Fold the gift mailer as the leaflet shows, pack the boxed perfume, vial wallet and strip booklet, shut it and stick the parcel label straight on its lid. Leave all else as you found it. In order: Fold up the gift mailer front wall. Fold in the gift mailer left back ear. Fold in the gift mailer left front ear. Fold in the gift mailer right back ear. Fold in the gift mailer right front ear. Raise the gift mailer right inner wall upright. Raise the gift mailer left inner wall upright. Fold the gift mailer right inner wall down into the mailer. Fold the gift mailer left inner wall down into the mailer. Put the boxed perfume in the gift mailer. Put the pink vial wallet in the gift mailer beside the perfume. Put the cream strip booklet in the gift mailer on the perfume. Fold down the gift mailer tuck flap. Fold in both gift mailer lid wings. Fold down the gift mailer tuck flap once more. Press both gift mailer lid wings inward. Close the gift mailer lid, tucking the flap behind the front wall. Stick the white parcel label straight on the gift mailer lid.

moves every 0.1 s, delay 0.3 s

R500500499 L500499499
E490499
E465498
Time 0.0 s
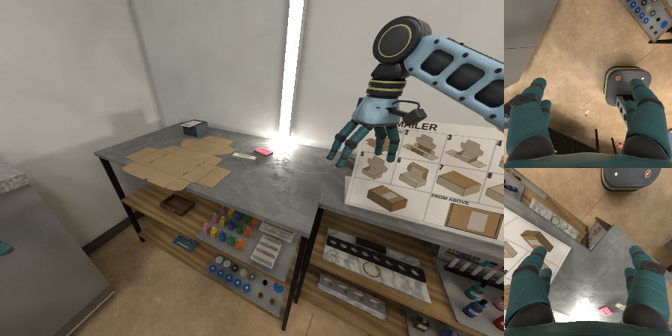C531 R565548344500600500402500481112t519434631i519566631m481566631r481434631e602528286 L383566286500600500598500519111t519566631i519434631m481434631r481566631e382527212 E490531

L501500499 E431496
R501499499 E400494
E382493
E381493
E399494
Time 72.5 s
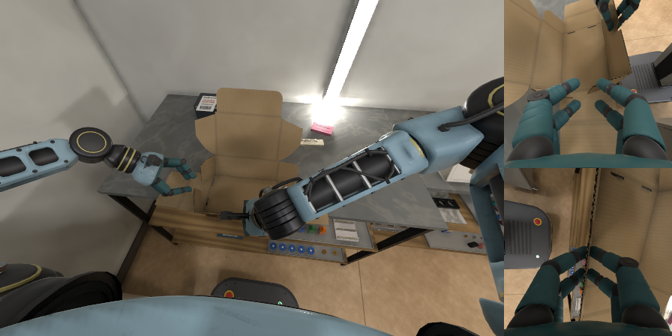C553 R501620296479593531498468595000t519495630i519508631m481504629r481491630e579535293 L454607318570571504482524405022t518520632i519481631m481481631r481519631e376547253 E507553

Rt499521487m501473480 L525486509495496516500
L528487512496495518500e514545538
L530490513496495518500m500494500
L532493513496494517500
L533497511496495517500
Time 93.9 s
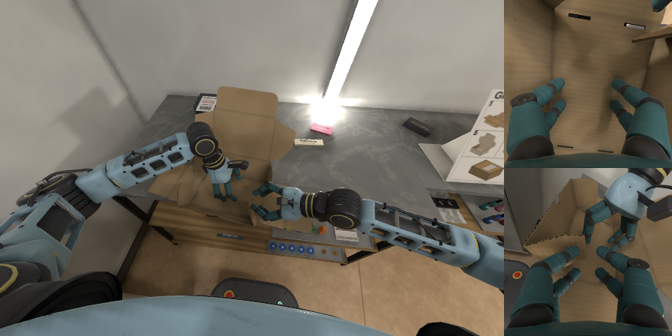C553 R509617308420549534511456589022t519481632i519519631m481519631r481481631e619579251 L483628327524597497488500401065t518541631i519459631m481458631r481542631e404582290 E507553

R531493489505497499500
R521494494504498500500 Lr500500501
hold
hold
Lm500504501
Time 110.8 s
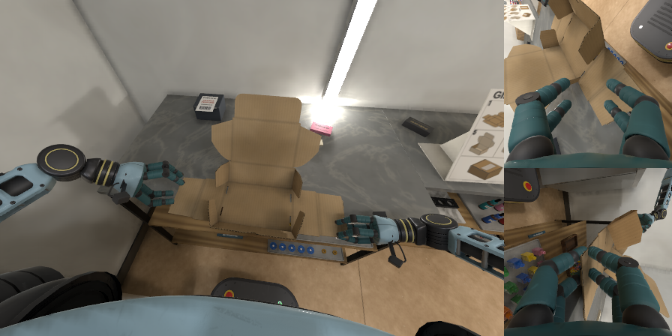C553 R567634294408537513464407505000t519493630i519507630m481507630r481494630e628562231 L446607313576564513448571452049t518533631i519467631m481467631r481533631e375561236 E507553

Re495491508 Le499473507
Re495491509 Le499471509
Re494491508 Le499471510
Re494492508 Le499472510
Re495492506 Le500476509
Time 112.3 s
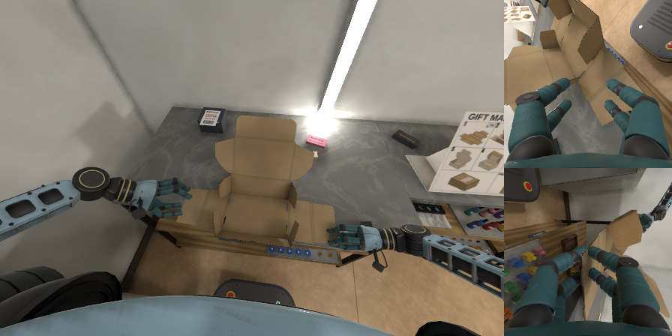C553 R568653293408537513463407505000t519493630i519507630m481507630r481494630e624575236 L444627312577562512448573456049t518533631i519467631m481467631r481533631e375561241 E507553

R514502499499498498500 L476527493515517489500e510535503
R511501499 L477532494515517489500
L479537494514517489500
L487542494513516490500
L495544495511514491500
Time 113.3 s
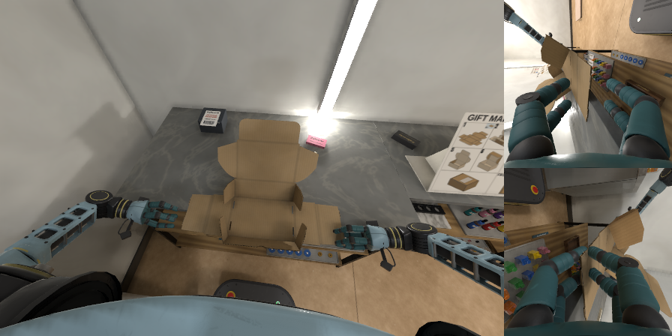C553 R574653293408538510462407504000t519493630i519507630m481507630r481494630e624576236 L431651308593537495463593502049t518533631i519467631m481467631r481533631e387589246 E507553

R501501499
L503500499
L513502497
L524504494
L533506492
L536506491
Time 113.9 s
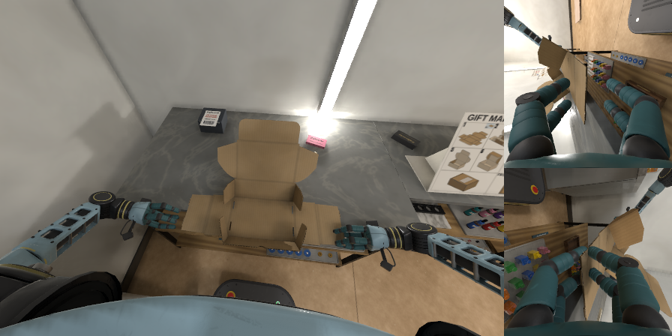C553 R574654293408538510462407503000t519493630i519507630m481507630r481494630e624576236 L433652308593537495463593502049t518533631i519467631m481467631r481533631e387590246 E507553

L528504493
hold
hold
hold
hold
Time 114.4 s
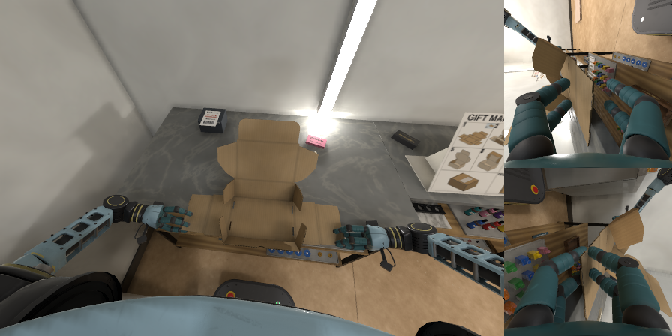C553 R573654293408538510463407503000t519493630i519507630m481507630r481494630e624576236 L443654306593537495463593502049t518533631i519467631m481467631r481533631e388592244 E507553

hold
Lt500495500i500505500m500505500r500495500
hold
Ri500473484r500534473 Lt500495500i500505500m500505500r500495500
Lt500495500i500505500m500505500r500494500
Lt500495500i500505500m500505500r500494500
Lt500495500i500506500m500506500r500494500
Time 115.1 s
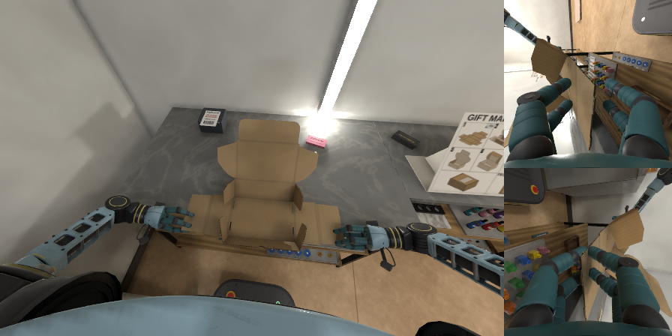C553 R573654293408538510463407503000t519493630i519507630m481507630r481494630e624576236 L444654305593537495463593502042t518529631i519471631m481470631r481530631e389592244 E507553

Lt500495500i500506500m500506500r500494500
Lt500495500i500506500m500506500r500494500
Lt500495500i500506500m500506500r500494500
Lt500495500i500506500m500506500r500494500
Lt500495500i500506500m500506500r500494500
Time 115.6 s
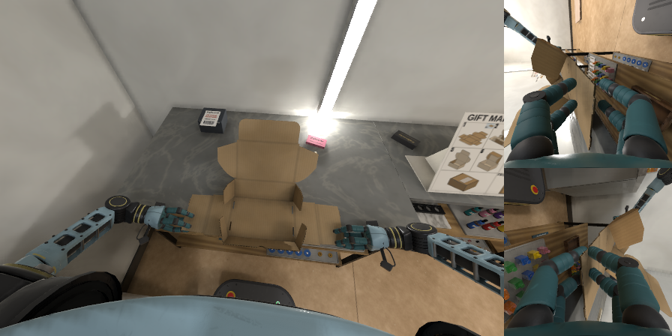C553 R573654293408538510463407503000t519493630i519507630m481507630r481494630e624576236 L444654305593537495463593502026t518521631i519479631m481478631r481521631e389592244 E507553

Lt500495500i500506500m500506500r500494500
Lt500495500i500506500m500506500r500494500
Lt500495500i500506500m500506500r500494500
Lt500495500i500506500m500506500r500494500
Lt500495500i500506500m500506500r500494500
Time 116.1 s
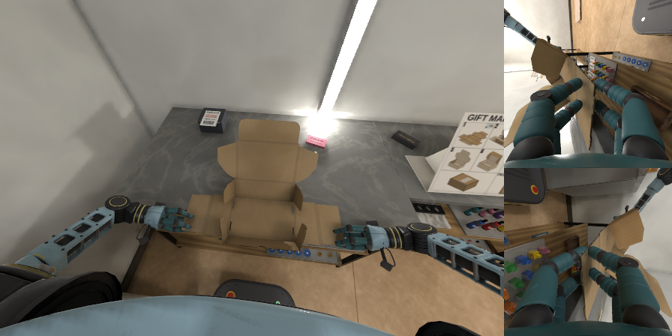C553 R573654293408538510463407503000t519493630i519507630m481507630r481494630e624576236 L444654305593537495463593502010t518513631i519487631m481487631r481513631e389592244 E507553

Lt500495500i500501499m500501499r500495499
Lt500497499i500507497m500508497r500493497
Lt500489494i500520489m500521489r500481489
Lt500482489i500531480m500532480r500471481
Lt500480487i500533477m500534477r500468477
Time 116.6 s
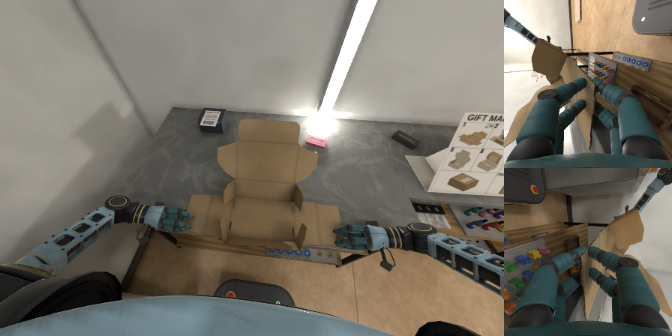C553 R573654293408538510463407503000t519493630i519507630m481507630r481494630e624576236 L444654305593537495463593502001t518508632i519491632m481490632r481507632e389592244 E507553

Li500531479
Lm500532478
Lr500469478
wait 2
R500491500499500494500 L500491499500500506500e489485500
R499481500499500490500 L501482499501500511500
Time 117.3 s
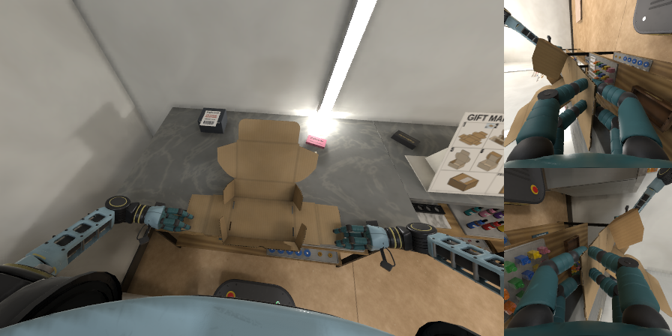C553 R573654293408538510463407503000t519493630i519507630m481508630r481494630e624576236 L444653305593537495463593502000t518507630i519494630m481492631r481506631e388592244 E507553

R497472500498500485500 L502473499501501515500
R496469500498500484500 L504470498501501516500
R493467500498500483500 L507468498502501516500
R491467501499500483500 L509468498502500516500e479449510
R489468503499500483500 L512468500502500516500
R488470505499500484500 L515469501502501516500
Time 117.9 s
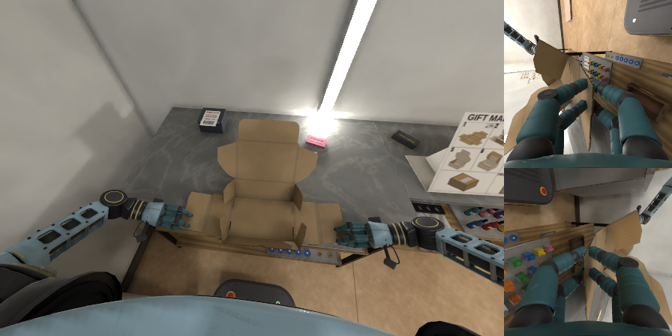C553 R572647293414550509450414505000t519494629i519507631m481507630r481494630e627566232 L445646305586550495450586503000t518507629i519494630m481493630r481506631e381580243 E507553

R486472507499500484500 L518471504502501515500
R485474509499500485500i500472483m500470481 L520473506502501515500
R484475511499500485500 L521475508502501514500t501482490m500531479r500469477e500457534
R483475513499500486500 L521477509502501514500
R482478515499500486500i500471482 L522479511501501514500
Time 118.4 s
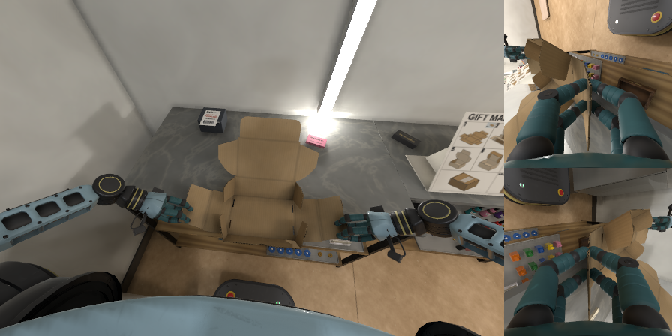C553 R568635295429570507430428507000t519495629i519508631m481508631r481495630e629557229 L450634307572570497431572505000t518506629i519494630m481493630r481506631e376562249 E507553

R482481517499501486500 L522481512501501513500
R481483517499501486500t499518490i500470481m500469480r500532475 L523482512501501513500
R481484518499501487500 L524483513502501513500
R480485518499501487500 L524484513502501513500
R480487518499501487500 L525486513502501513500
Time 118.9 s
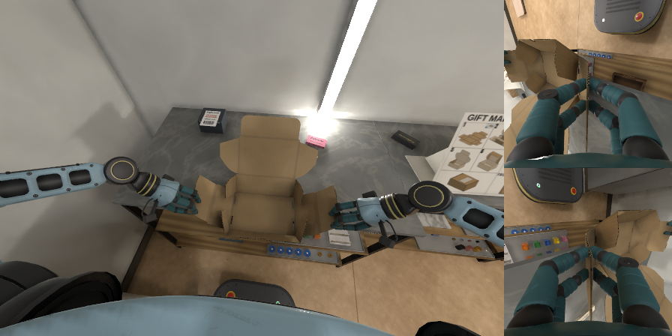C553 R562628300442581506419441508000t519496628i519508631m481508631r481496629e628560233 L457628311559581497419559506000t519506629i519493630m481493631r481505630e380541267 E507553

R479488518499501486500t500517490m500468479r500531476 L525487514502501512500
R479490517499500487500 L525488514502501512500t500484491i500532478m500531478r500470478
R484493513500500490500 L519491510
hold
Ri500469480r500530477
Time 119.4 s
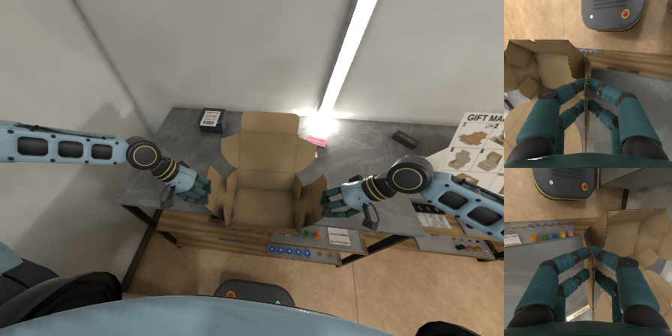C553 R555622307457590505410457509000t518496628i519508631m481509631r481496629e625566246 L465622316543590498410543508000t519505629i519493631m481493631r481505630e394525283 E507553

R497500500
Rt500516491m500467478
hold
hold
hold
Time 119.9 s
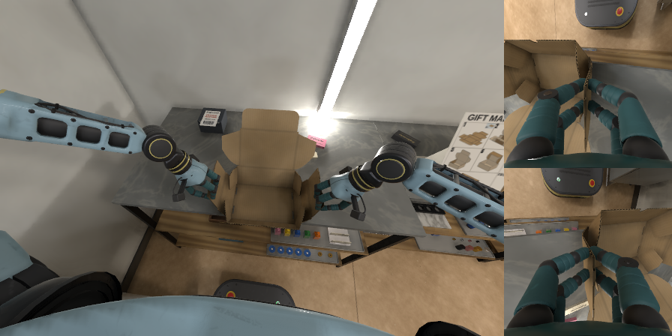C553 R552621310464593505407463509000t518496628i519508631m481509631r481497629e623568250 L469620318538593499408538508000t519505629i519493631m481493631r481505630e398522286 E507553

hold
L499500500
Ri500468479m500466477r500529478
hold
L500500499
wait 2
R490498502499500496500t500515492 L505498500501500504500t500485492i500533477m500532478
R480495504499500492500 L509496501501501508500
R471494507499500489500 L513495503501501512500e530483515
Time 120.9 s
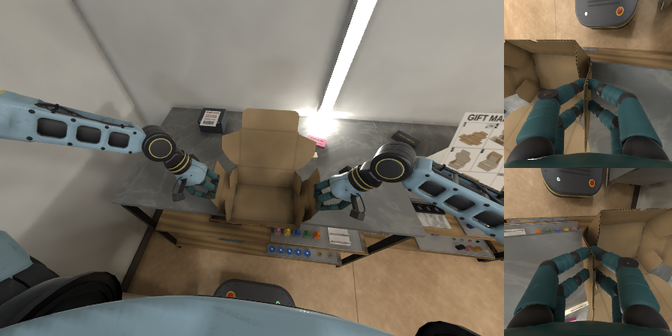C553 R552621310464593505407463509000t518496628i519508631m481509631r481496629e623568250 L469620319538592499408538508000t519505629i519493631m481493631r481505630e398522285 E507553

R467496508499500488500 L514494504502501513500
R465497508499500487500i500468478m500466476r500529479 L514495503502501513500e531488515
R465499508499500487500 L514496502502501513500e530492514
R464500508498500487500i500467477r500528480 L514498502501501513500e524501516
R465501509498500487500 L514500502501501512500e518510517
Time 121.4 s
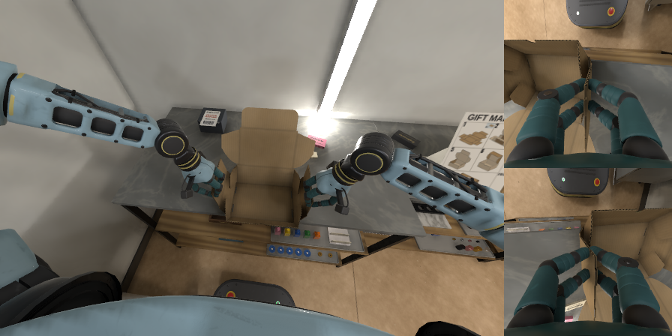C553 R542619313478597504403477510000t518496628i519508631m481509631r481497628e616572263 L473619320523597500403523509000t519505629i519493631m481493631r481505630e408516290 E507553

R465502509498500487500 L515501502501501512500e512519519
R464503509499500487500 L515502502502500512500e509527520
R464503507499501488500t501514493r500527481 L514504502502501513500e507535521
R465503506500501488500 L513506503502500512500e506540521
R474502504
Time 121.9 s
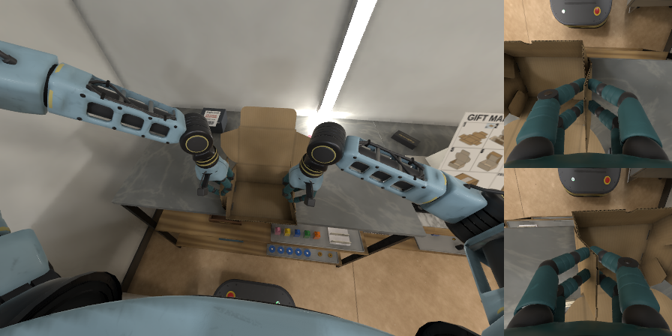C553 R530619316494600501401493510000t518496628i519508631m481509632r481497628e600574279 L478618321508600501401508510000t519505629i519493631m481494630r481506630e415520297 E507553

R483501502500500495500t500514493m500465475r500526482 L504505501501500504500e502522509
hold
R496500500 Lt499486494i501533476m501532477r501470480
hold
hold
